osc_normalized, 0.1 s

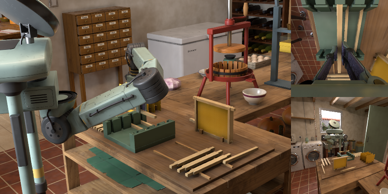R 545 240 977, 1 -1 -100, 88 48 1, 11. Base. Camera 314 -1436 1583, 14 94 -31, 98 -17 -5

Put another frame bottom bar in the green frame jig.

[-0.052, 0.020, -0.060, 0.000, 0.000, 0.000, 0.99, 0.000, 0.000, 0.000]
